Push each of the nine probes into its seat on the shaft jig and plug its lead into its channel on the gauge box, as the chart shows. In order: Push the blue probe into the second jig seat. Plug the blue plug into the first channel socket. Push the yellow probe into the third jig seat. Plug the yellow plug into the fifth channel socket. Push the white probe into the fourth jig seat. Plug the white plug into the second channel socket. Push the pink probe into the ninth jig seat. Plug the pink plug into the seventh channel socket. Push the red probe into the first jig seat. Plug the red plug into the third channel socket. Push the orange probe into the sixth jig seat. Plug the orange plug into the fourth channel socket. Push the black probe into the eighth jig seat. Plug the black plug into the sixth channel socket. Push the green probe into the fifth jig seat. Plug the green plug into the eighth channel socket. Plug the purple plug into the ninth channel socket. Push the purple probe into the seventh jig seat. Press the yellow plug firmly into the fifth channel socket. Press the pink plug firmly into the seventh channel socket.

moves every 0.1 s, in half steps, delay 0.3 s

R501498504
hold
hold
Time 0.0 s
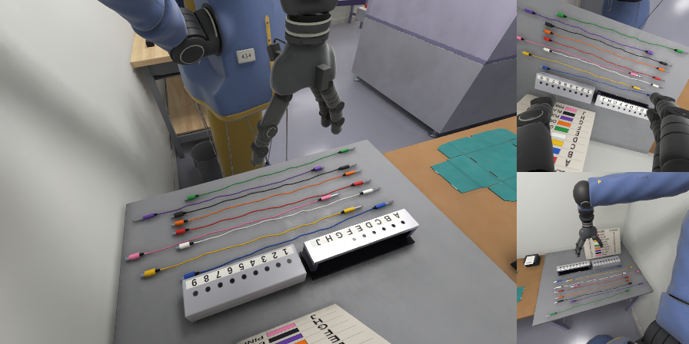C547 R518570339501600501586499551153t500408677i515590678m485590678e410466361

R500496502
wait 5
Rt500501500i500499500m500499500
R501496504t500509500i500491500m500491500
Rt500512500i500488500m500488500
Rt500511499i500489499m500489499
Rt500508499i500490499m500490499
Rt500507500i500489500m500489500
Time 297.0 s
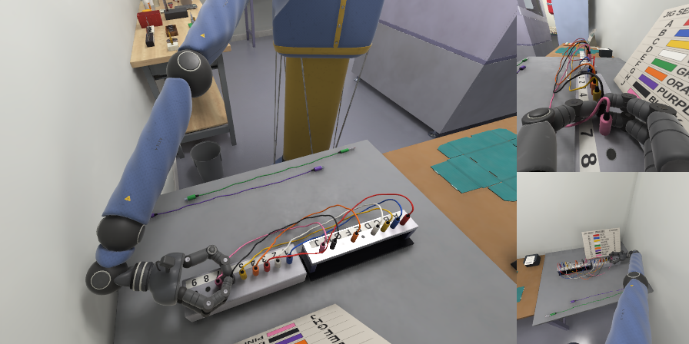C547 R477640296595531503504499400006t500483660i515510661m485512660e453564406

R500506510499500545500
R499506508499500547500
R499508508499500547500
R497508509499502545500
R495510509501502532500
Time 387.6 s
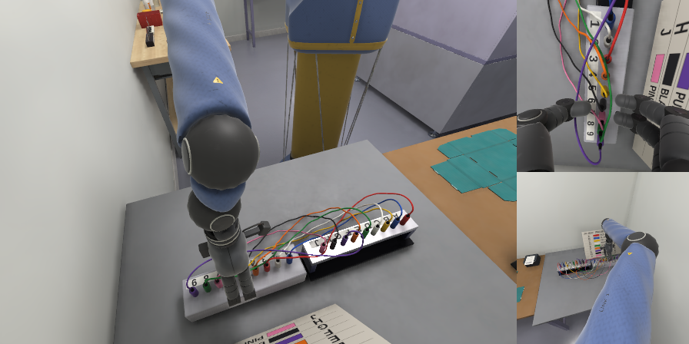C547 R480631298499600500530500405034t500471659i515527660m485528660e465511402

hold
R503498504
R500500502t500503500i500497500m500496500
R494508501t500503498i500498499m500498499
R488520498t500503500i500497500m500497500
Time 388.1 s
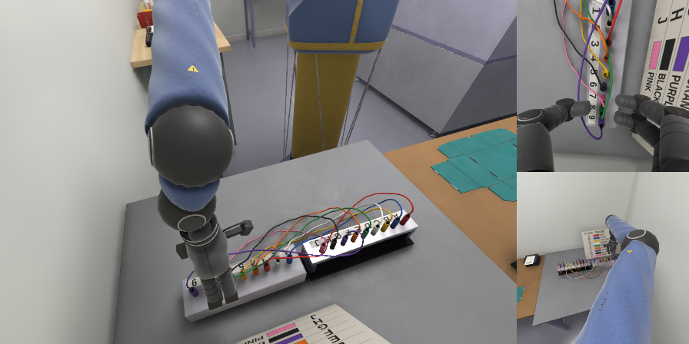C547 R473627296500600500530500405034t500471659i515527660m485528660e465510402

R485528496498500500500t500503499i500497499m500498499
R489532495t500506497i500494498m500494498
R496534501t500500499i500499500m500499500
R503534504500500500500t500498501i500502501m500501501
R503526504i500503502
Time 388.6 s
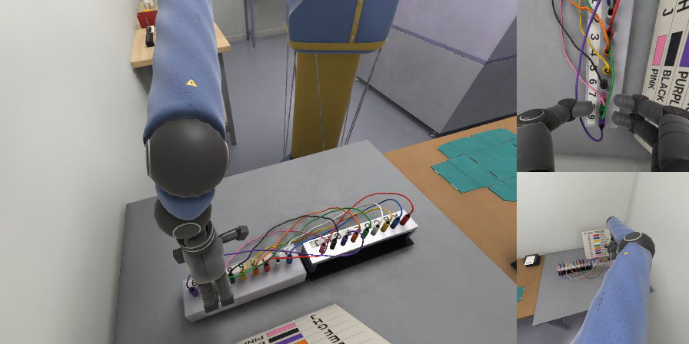C547 R471631295500600500530500405028t500474658i515524659m485524660e467513401

R503522504
R501516504
R501510504
R503502504
Rt500500501
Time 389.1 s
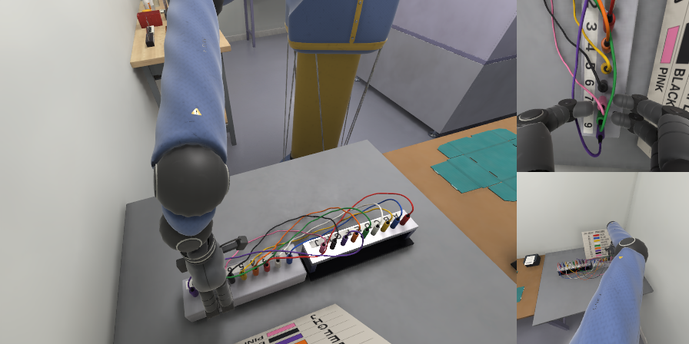C547 R470639295500600500530500405027t500474658i515524660m485524660e470519400

hold
hold
R505498505t500506500i500495500m500495500
Rt500505500
Rt500505500i500495500
R503498504t500503500i500495500m500495500
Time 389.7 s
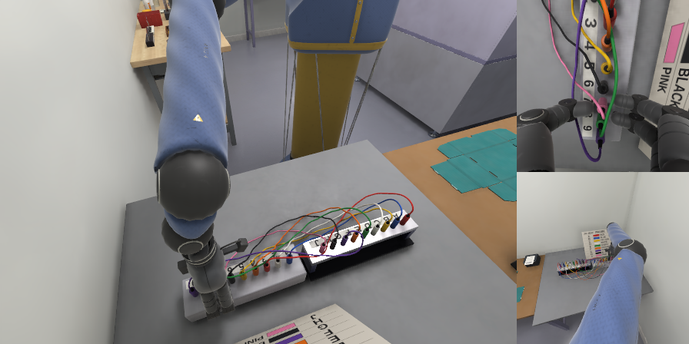C547 R470641295500600500530500405027t500474659i515524660m485524660e470521400

Ri500495500
Rt500498500i500495500m500495501
Ri500495500m500495501
Ri500495500m500495500
Ri500495500m500494500
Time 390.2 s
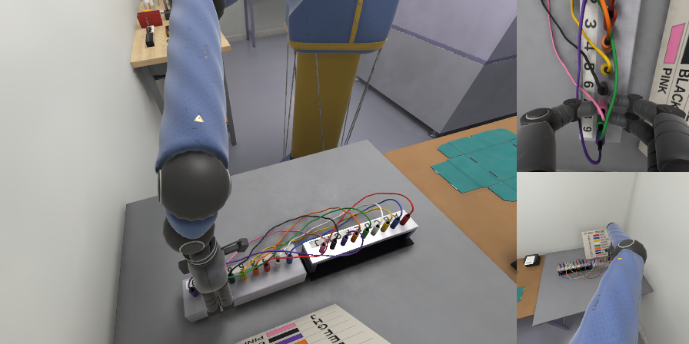C547 R470642295500600500530500405014t500481659i515517660m485517660e470521400

Ri500495500m500494500
Ri500495500m500495500
Ri500495500m500500499
Ri500495500
Rt500505499i500499499m500497498
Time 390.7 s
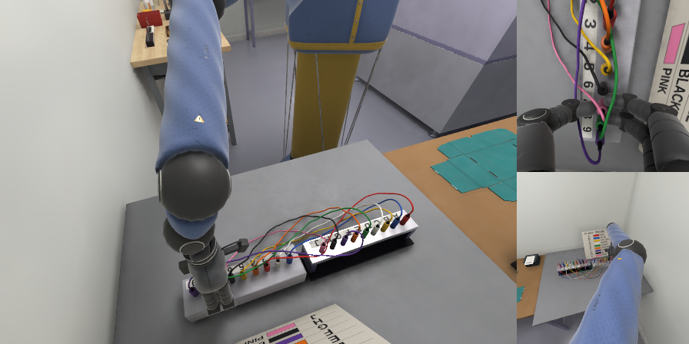C547 R470642295500600500530500405009t500478659i515510660m485510661e470521400

Rt500508497i500497497m500493497
R503498506500498500500t500511495i500494495m500491496
Rt500510495i500493495m500491496
Ri500493496m500491496
hold
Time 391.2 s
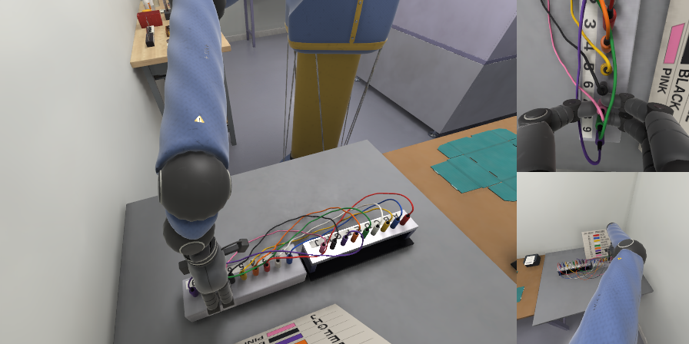C547 R470642295500600500530500405004t500481658i515506660m485508660e470521400

R503498504t500508496i500493497
R503502504m500491496
R503504506
R503506506
R503508506
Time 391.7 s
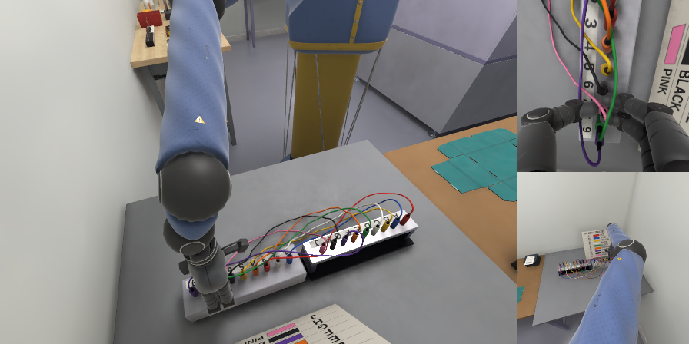C547 R470642295500600500531500405000t500484658i515505659m485507660e471521400

R503510506
R503512506
R503512506
hold
hold
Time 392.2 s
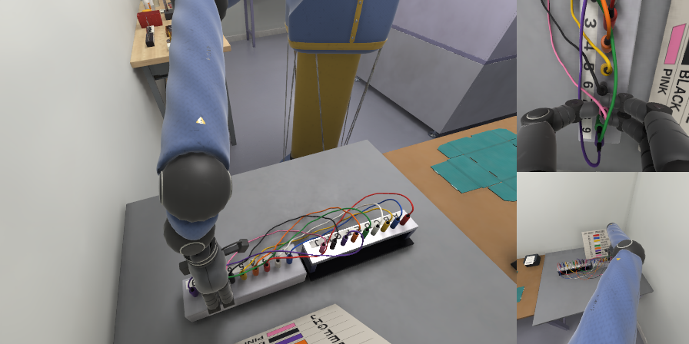C547 R470642295500600500531500405000t500484657i515504659m485506659e471522400

R503506504t500507497i500495498m500493497
R503502504t500501500i500505500m500503499
R503500504t500491503i500513501m500516501
Rt500487502i500519501m500516500
R503498504t500486502i500518502m500516501
R503494506t500491500i500515501m500512501
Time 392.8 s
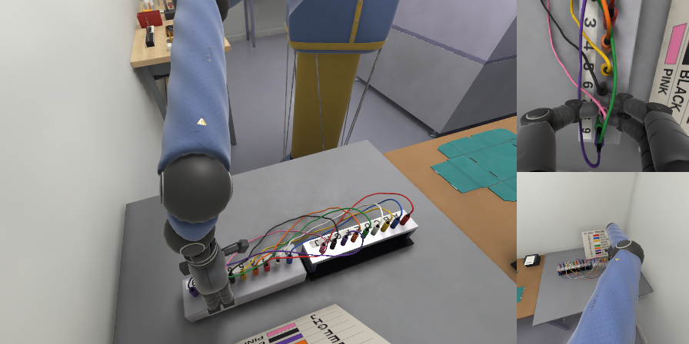C547 R470642295500600500531500405000t500484657i515505659m485506659e472522399

Rt500495500i500508501m500507501
Rt500497500i500504500
hold
R503494504t500500499
R503484504
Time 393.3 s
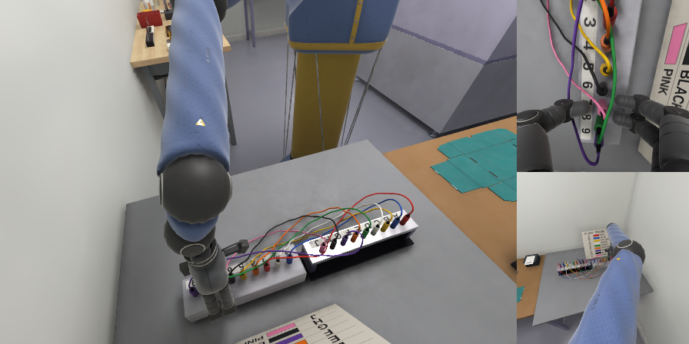C547 R470643295500600500531500405036t500469659i515528660m485527660e471522400

R503472504t500502500
R499462504e506482499
R496454503t500502501e506478499
R490446501e510480499
R488442500t500501500e513486494
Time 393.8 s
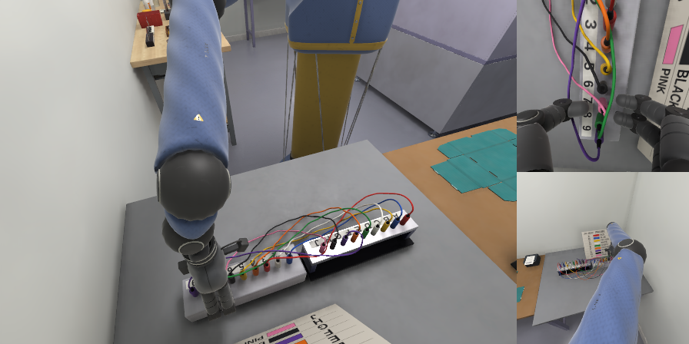C547 R470640295500600500531500405038t500468658i515529660m485528660e470520400

R490442499e515482492
R492450503e517486492
R496464503500500500500e517494492
hold
hold
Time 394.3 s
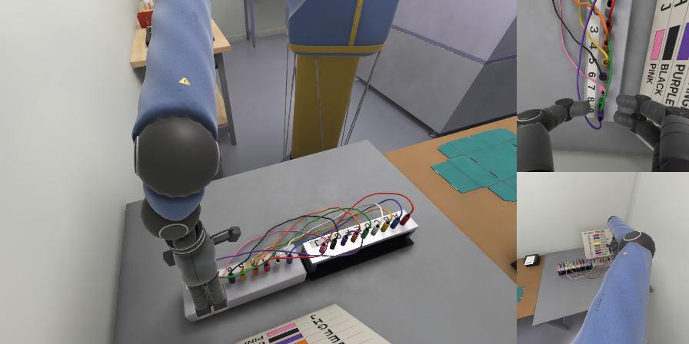C547 R468627294500600500531500405036t500470659i515529660m485528660e467511401

hold
R499474508500502498500
R496454517499506494500t500502499i500498499m500498499
R488446528496518484500t500502500i500498500m500499500e431476530
R483458539492530473500t500502499i500498499m500498499e397490555
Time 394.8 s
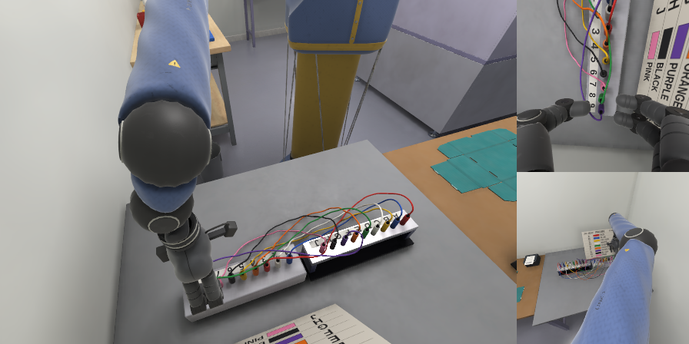C547 R467623294500600500531500405036t500470659i515529660m485528660e467509401

R478470543491536465500t500504499i500497499m500496499e381510571
R478482542491538461500t500500501i500499500m500500501
R481492541491538461500t500499501i500500501m500501501
R481490541491540461500
R484490543491540461500m500501500
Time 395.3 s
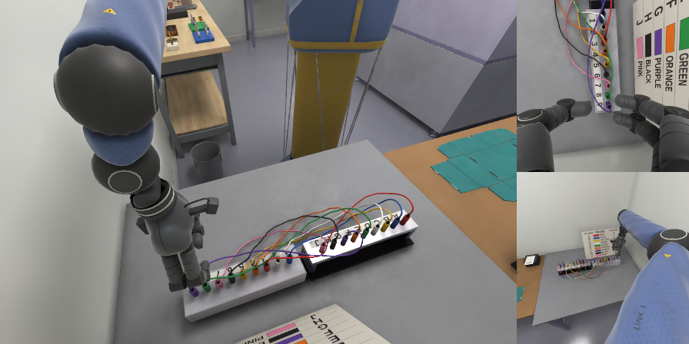C547 R464613300516599493512491401031t500473658i515526659m485526659e444503413

R482494545490540459500
R482496545490538459500
R480498545490538459500
R482498543489538461500e430566619
R482498543489540461500
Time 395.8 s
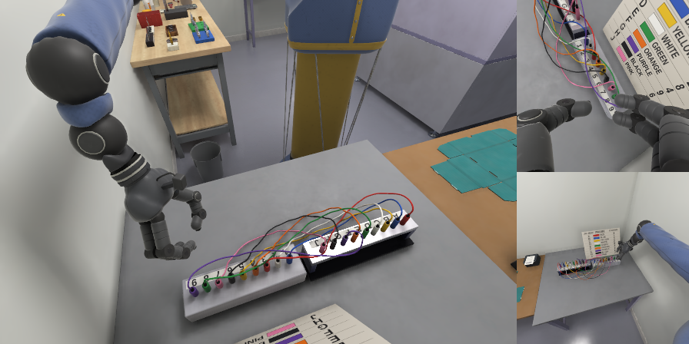C547 R459611310541588475473485405032t500472659i515526660m485526660e414516440

R482496545488540459500
R482498547489538461500
R479496551490530469500
R477496556493520479500
R479496549
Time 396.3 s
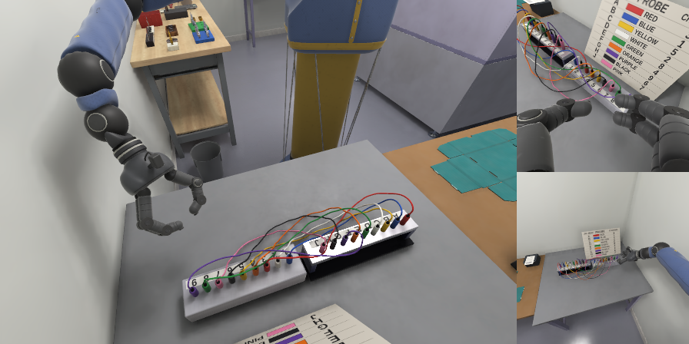C547 R454610320554569451438493422032t500472659i515526660m485527660e396532471

R483498541
R491496523
R499500510500500498500
hold
hold
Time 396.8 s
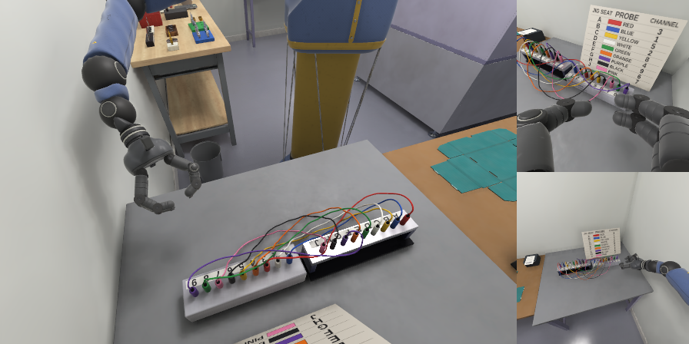C547 R448609332555558440426500433032t500472659i515526660m485527660e389536491

hold
hold
hold
R502496502
hold
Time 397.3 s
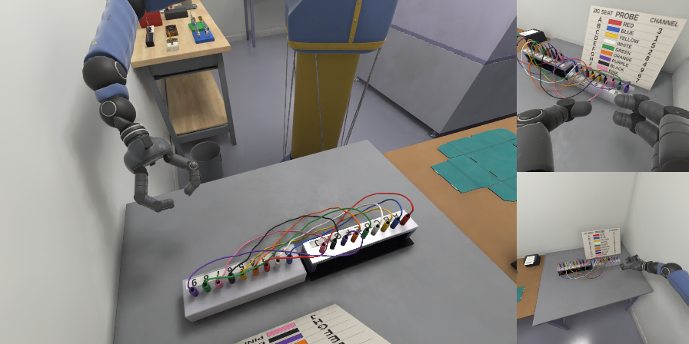C547 R448609333555557440426500433032t500472659i515526660m485527660e389536493

hold
hold
hold
hold
hold
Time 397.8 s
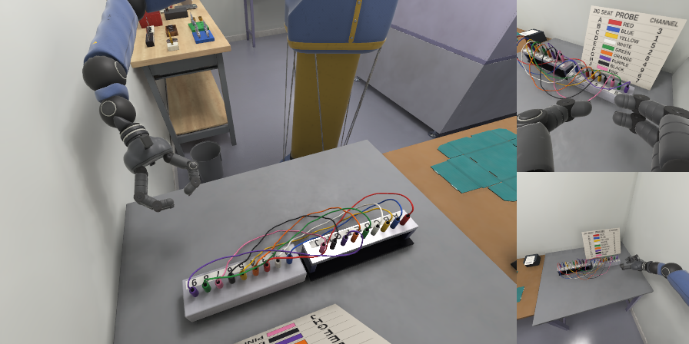C547 R448609333555557440426500433032t500472659i515526660m485527660e389536493

done
